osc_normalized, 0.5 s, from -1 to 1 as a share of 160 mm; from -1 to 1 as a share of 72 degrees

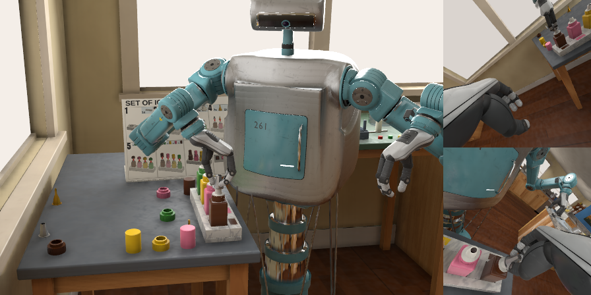R 390 -36 156, 0 0 -100, -35 94 0, 11, tips 15 34 124, 22 61 126, 4 58 125. L 329 390 198, 0 0 -100, -87 50 0, 31, tips 15 -24 124, 21 -70 125, 4 -70 125. Base. Camera 1464 605 588, -83 -49 -26, -51 86 1

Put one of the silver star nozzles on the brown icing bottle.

[0.001, 0.001, -0.074, 0.000, 0.000, 0.000, 1.00, 0.000, 0.000, 0.000, 0.000, 0.000, 0.000, 0.000, 0.000, 0.000, 0.000, 0.000, 0.000, 0.000, 0.000, 0.000, 0.35, 0.000, 0.000, 0.000, 0.000, 0.000, 0.000, 0.000, 0.000, 0.000, 0.000, 0.000, 0.000]
